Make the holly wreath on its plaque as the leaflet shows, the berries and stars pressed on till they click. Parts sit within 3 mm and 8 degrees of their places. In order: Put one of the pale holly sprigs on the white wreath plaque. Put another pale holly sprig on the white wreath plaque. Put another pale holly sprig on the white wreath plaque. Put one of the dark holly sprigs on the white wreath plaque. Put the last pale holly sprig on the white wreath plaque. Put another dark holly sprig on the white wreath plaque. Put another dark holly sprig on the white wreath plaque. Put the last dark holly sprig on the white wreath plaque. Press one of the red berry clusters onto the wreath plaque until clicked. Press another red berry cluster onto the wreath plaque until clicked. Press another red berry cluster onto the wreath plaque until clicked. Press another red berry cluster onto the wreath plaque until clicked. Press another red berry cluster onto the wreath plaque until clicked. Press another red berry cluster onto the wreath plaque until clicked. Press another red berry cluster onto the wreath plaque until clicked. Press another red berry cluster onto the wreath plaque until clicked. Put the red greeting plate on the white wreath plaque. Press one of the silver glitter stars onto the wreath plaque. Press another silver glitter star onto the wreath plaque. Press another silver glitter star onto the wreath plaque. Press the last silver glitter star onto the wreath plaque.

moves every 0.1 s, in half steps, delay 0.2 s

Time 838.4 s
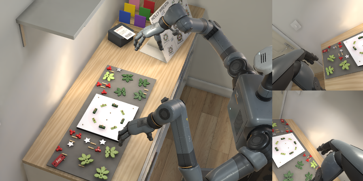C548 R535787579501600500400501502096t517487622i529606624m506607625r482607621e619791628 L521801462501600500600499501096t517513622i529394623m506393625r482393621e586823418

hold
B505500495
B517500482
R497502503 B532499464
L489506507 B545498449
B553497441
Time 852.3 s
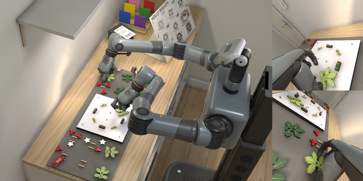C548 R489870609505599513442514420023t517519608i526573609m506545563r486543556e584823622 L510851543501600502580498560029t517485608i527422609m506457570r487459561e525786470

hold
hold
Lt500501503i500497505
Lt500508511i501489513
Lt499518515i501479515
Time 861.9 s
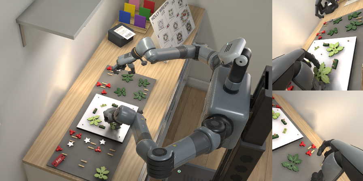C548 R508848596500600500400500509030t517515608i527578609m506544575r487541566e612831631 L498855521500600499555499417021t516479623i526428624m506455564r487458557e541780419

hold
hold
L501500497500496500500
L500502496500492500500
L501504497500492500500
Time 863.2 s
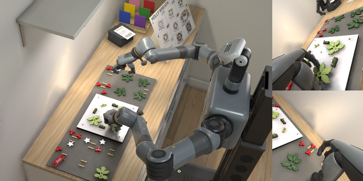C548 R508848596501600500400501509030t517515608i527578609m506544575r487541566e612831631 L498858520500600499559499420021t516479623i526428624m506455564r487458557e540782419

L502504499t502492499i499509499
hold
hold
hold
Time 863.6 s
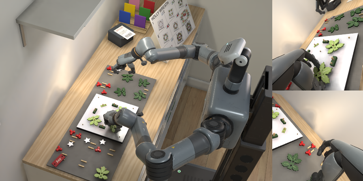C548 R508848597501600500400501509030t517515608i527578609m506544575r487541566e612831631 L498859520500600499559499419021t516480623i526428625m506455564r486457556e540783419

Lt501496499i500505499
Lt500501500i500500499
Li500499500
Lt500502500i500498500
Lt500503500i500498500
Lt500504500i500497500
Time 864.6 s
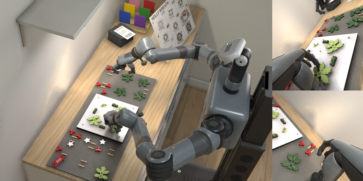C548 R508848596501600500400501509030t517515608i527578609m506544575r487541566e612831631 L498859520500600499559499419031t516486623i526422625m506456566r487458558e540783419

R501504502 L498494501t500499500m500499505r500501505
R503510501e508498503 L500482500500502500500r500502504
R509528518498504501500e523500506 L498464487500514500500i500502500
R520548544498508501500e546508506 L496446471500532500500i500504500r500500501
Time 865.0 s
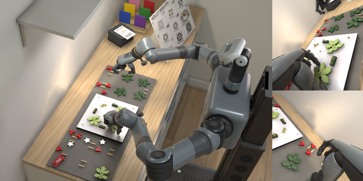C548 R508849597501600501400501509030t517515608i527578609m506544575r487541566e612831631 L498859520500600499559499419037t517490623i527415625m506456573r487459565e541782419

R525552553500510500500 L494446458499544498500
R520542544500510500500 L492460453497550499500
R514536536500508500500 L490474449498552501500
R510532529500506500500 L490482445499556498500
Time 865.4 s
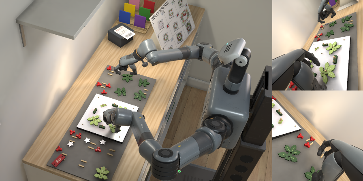C548 R512858605501600500401501515030t517515608i527578609m506544575r487541566e622832632 L497849513500600498537498407035t517489623i527418625m506456575r487460567e547773415

R509528518500504500500 L490488437499566498500
R507526510 L490492433499576498500
R502516504 L490496427499584498500
L488500419498590496500
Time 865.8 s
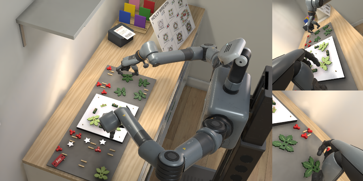C548 R514864610501600499402501518030t517515608i527578609m506544575r487541566e625833632 L496845503498600498500498400035t517489623i527419625m506456575r487460567e548775413

L485502413498592496500e469520527
L483502410499594498500e467514532
L484514412497594499500e469518532
L486530415497594499500e471524531
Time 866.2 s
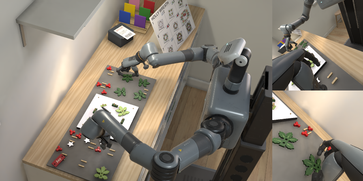C548 R514866611501600500402501518030t517515608i527578609m506544575r487541566e626834632 L493845483498600500432498426035t517489623i527419625m506456575r487460567e542780417

L488546419496588497500e477526525
R500500500 L489554425495578498500e484524517
L490548445496558500500
L493538468498534501500
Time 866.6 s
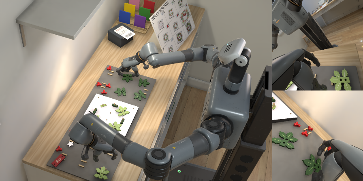C548 R514866611501600500402501518030t517515608i527578609m506544575r487541566e626834632 L491852465498600501401499484035t517489623i527419625m506456575r487460567e538785422

L496524484498514501500
hold
hold
hold
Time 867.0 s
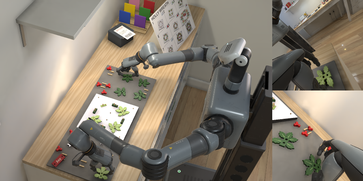C548 R514866611501600500402501518030t517515608i527578609m506544575r487541566e626834632 L490859459498600501400498506035t517489623i527419625m506456575r487460567e537787423

hold
R501502502 L500504500
R499506503 L498508501499502498500
R499510503 L498510501
R498512501500502500500 L498512501
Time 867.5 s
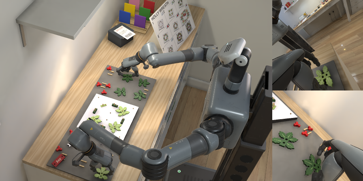C548 R514867611501600500402501518030t517515608i527578609m506544575r487541566e626834632 L490859459498600500400498506035t517489623i527419625m506456575r487460567e536788423

R499512503 L498514501
R501512502 L498514501
R501510502 L498510501
R501506502
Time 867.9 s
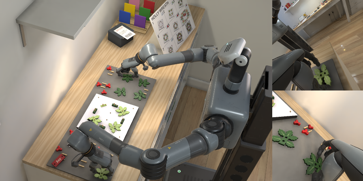C548 R514869611501600500402501519030t517515608i527578609m506544575r487541566e626835631 L489862459499600500400499507035t517489623i527419625m506456575r487460567e536789424

L500502500
R500500500
hold
hold
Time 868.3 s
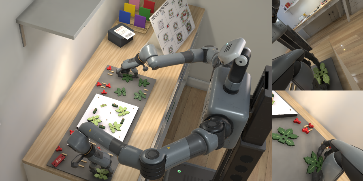C548 R514870612501600500402501519030t517515608i527578609m506544575r487541566e627835631 L489863459499600500400499507035t517489623i527419625m506456575r487460567e535790425

Rt500505500i499495500 Lt500496500i500505500
hold
Ri499495500 Li500505500
Rt500503500i499495500 Lt500497500i500505500
Rt500498500i499495500 Lt500497500i500504500
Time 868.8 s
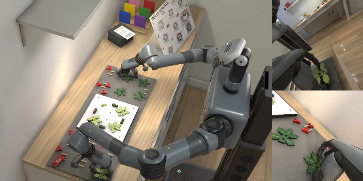C548 R514870612501600500402501519024t517518608i526574609m506544575r487541566e627835631 L489863459499600500400499507030t517486623i526423625m506456575r487460567e535790425

Rt500500499i500498499 Lt500496500i500504500
Rt501504498i500497498m500500498r500500498 Lt500496500i500504500
Rt501508498i500496498m500500497r500500497 Lt500500501i500501500
Ri500494498 Lt500496500i499505499m500500499r500500499
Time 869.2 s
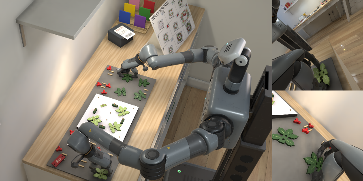C548 R514870612501600500402501519024t517517608i526572609m506544575r487541566e627835631 L489863459499600500400499507026t517484623i526426625m506456575r487460567e535790425

Rt501507499i500492498m500500497r500500497 Lt501491499i500509498m500500497r500500497
Rm500500497r500500497 Lt501488498i499511498
Rm500500497 Li499509498m500500497r500500497
Rm500500497r500500497 Lt501491499i499507499m500500497r500500497
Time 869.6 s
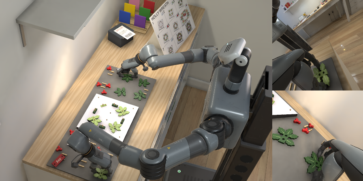C548 R514870612501600500402501519023t517519608i526573609m506544571r487541563e627835631 L489863459499600500400499507023t517482624i526429624m506456573r487460565e535790425

Lt501495500i499505500m500500497
Rt501508498m500500497r500501497 Lm500500497r500500497
Lm500500497
Rm500500497r500501498 Lr500499498
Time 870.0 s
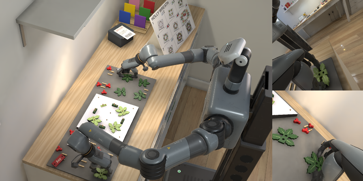C548 R514870612501600500402501519023t517519608i526572609m506544568r487541559e627835631 L489863459499600500400499507023t516481624i526428625m506456569r487459561e535790425

L500494504500496500500
L498482514500490500500
Rm500501499r500501499 L498468539500474500500
L498454575500452500500e494482514
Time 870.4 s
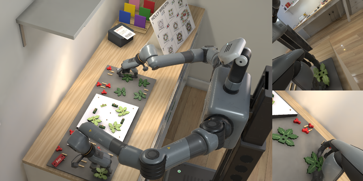C548 R514870612501600500402501519023t517519608i526573609m506544564r487542557e627835631 L489862460499600500400499505023t516482624i526428625m506456567r487459559e535789425

L499450604501434502500e492480515
L498458620501422502500t502493499i500507498e495484512
L498470624502416499500t502492499i499508498m500500499r500499499e495484512
L496484623502414499500t502491499i499509498m500499498r500499498
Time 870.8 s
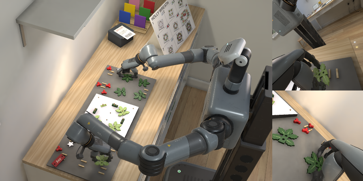C548 R514870612501600500402501519023t517519608i526573609m506545564r486543556e627835631 L488854474498600499404498473023t516482624i526428625m506456567r487459559e534786427

L495494622503414501500t501489498i499509498
L494498624503414501500t502488498i499510498m500499498
L495500626501416502500i499511498r500500499e494478519
L496500628501416502500t502487498i499513497e494464528
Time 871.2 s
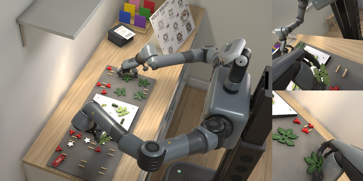C548 R514870612501600500402501519023t516519608i526573609m506545564r486543556e627835631 L486850505499600498445498417022t516481624i526429625m506455565r486458557e533783430

L495498622502420504500m500500499e491458540
L492500612504426503500t502487498e490446559
L490502599504434503500e494430580
L493506582502446504500e500428588
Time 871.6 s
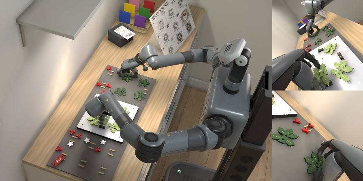C548 R514870612501600500402501519023t516519608i526573609m506545564r486543556e627835631 L485850531500600497503497400022t516481624i526429625m506455564r486458557e531774440

L496510567502456504500e507436593
L497514560502460504500e513444596
L495516552501466502500e510468580
L497518538501476502500e498500544
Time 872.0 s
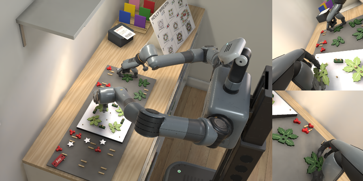C548 R514870612501600500402501519023t516519608i526573609m506545564r486543556e627835631 L483851548501600498541498409022t516480624i526429625m506455563r486458557e532761460

L497518521501484502500e491520509
hold
L498502501t502490499i499510498
L498500501501500502500t502494499i499506499
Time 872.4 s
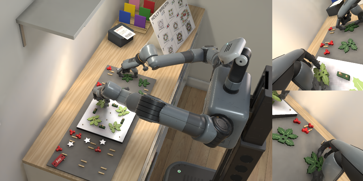C548 R514870612501600500402501519023t516519608i526573609m506545564r486543556e627835631 L483855554501600498555498416022t516480624i526429625m506455563r486458557e531762466

Lm500501502r500500501
L500500500r500500502
Lm500501503
L502500499500498500500
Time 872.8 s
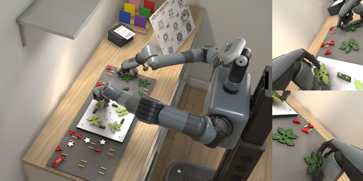C548 R514870612501600499402501519023t516519608i526572609m506545564r486543556e627835631 L482855555500600498556499417022t517481624i526429625m506455564r486458557e531763465

L500502500502494499500
L500504500502494499500
L499508498
L500508500500498500500
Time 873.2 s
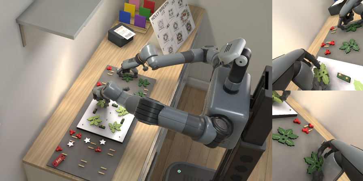C548 R514870612501600499402501519023t516519608i526573609m506545564r486543556e627835631 L483855555501600499558499418022t517481624i526429625m506456566r487458559e530764464

L500506500
L501506502
L500508500
L500510500
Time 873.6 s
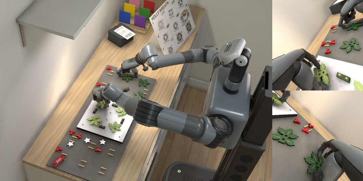C548 R514870612501600499402501519023t516519608i526573609m506545564r486543556e627835631 L483857555500600499559499419022t517481624i526429625m506456566r487458559e529766464

Rt503508498i499492497 L500510500
L500508500
L500506500
hold
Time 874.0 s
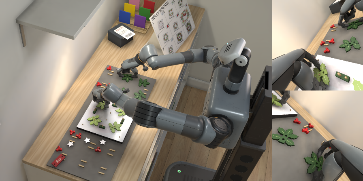C548 R514870612501600499402501519023t517519608i526573609m506545564r486543556e627835631 L482859555501600499559499419022t517481624i526429625m506456566r487458559e529767464

Lt501492499i499507498r500501501
Lt501493499r500501500
Lt501496499i500504499
Lt500499500i500501500r500499499
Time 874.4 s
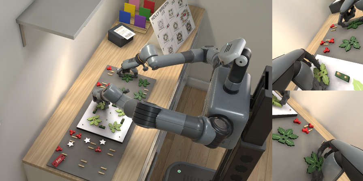C548 R514870612501600500402501519023t517519608i526573609m506545564r486543556e627835631 L482859555500600499559499419022t517481624i526429625m506456566r487458559e529768464

Lt500501500i500499500r500499500
Lt500502500i500498500
Lt500502500i500497500
Lt500503500i500497500
Lt501507500i501491500m500500503r500501502
Lt501508500i501491500m500500505r500501504
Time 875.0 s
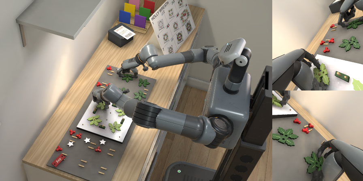C548 R514870612501600500402501519023t517519608i526573609m506545564r486543556e627835631 L482859555500600499559499419025t516483623i526427625m506456566r487457559e529767464

Lt501508500i501491500m500500506r500501505
Lm500500505r500501505
L500496500r500501504
L500484500t500497500i500500501m500500502r500501503
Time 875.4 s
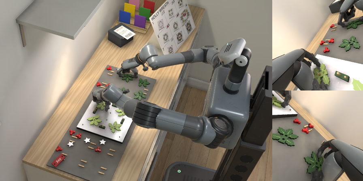C548 R514870612501600500402501519023t517519608i526573609m506545564r486543556e627835631 L482859555500600499559499419038t517492623i527418625m506456573r487459564e529768464

L499468498t500491500i500507500m500500501r500500501
L496452488500498500500t500486499i499512499m500500497r500500497e518456495
R500496500 L493444468500494500500t500498500i500502499m500500501r500500501e523450479
R499484498 L487448435500488500500i500497500m500500501r500500501e521464444
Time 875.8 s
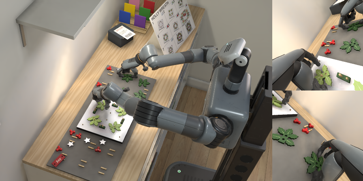C548 R514870612501600500402501519023t517519608i526572609m506545564r486543556e627835631 L482853554501600499559499419029t517485623i526423625m506456574r487459566e531762463

R495468489 L479462403500482500500e517488410
R481450467502504499500 L473478381500478500500
R465446441502508499500 L472494375499478498500e523514401
R453456416500512500500 L469502379499478498500e526518410
